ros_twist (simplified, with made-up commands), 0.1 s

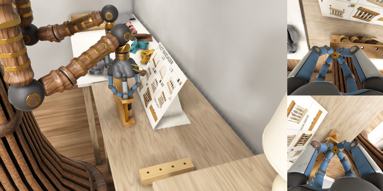R 432 -60 182, 0 0 -100, -99 15 0, 23, tips 0 -21 179, 22 0 178, 0 21 179, -21 0 179. L 433 199 187, 0 0 -100, 77 -64 0, 23, tips 0 20 179, 21 0 178, 0 -22 179, -22 0 179. Base. Camera 256 -1028 836, 22 80 -56, 96 -27 -2

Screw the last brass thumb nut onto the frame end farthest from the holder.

right_twist: {linear: {x: 0.000, y: 0.000, z: 0.000}, angular: {x: 0.00, y: 0.00, z: 0.00}}
right_gripper: {position: 0.008}
right_thumb: {thumb_x: 0.000, thumb_y: 0.000, thumb_z: 0.000}
right_index: {index_x: 0.000, index_y: 0.000, index_z: 0.000}
right_middle: {middle_x: 0.000, middle_y: 0.000, middle_z: 0.000}
right_ring: {ring_x: 0.000, ring_y: 0.000, ring_z: 0.000}
left_twist: {linear: {x: -0.008, y: -0.004, z: -0.019}, angular: {x: 0.00, y: 0.00, z: 0.00}}
left_gripper: {position: 0.008}
left_thumb: {thumb_x: 0.000, thumb_y: 0.000, thumb_z: 0.000}
left_index: {index_x: 0.000, index_y: 0.000, index_z: 0.000}
left_middle: {middle_x: 0.000, middle_y: 0.000, middle_z: 0.000}
left_ring: {ring_x: 0.000, ring_y: 0.000, ring_z: 0.000}
cmd_vel: {linear: {x: 0.000, y: 0.000}, angular: {z: 0.00}}
